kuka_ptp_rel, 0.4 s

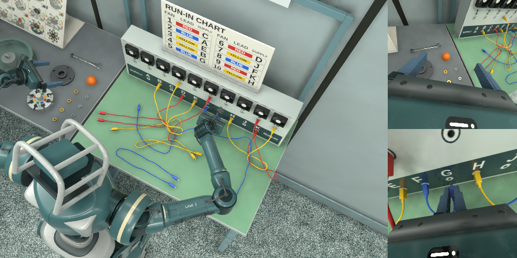R joints 79 50 -89 94 -135 54 58, 635 -259 59, 71 0 -71, 1 -100 0, 11. L joints 79 111 -75 120 -60 38 -29, 415 413 211, 75 -39 -53, -46 -89 0, 110. Torso joints 360. Base. Camera -130 -476 1593, 39 16 -90, 47 -88 4

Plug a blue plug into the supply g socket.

R: PTP_REL {A1 -0.04, A2 -0.04, A3 0.03, A4 0.21, A5 -0.15, A6 0.17, A7 0.22}
R: GRIP(0.0)
